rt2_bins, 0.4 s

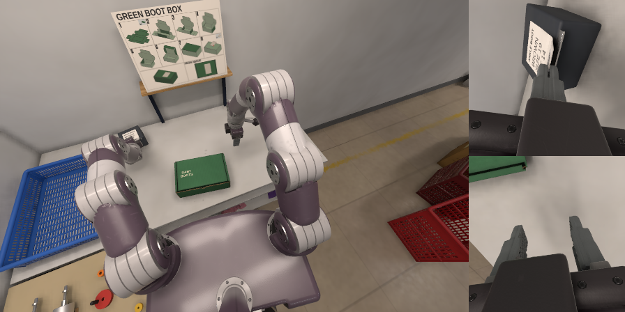R 526 -118 180, 13 1 -99, 99 3 13, 56. L 675 420 97, 80 34 -50, -46 -19 -87, 0. Base. Head -11 57. Camera 13 -12 838, 53 -11 -84, -20 -98 0

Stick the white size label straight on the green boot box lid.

0 128 128 128 128 128 128 104 116 113 186 128 128 124 254 128 128 128 128 128
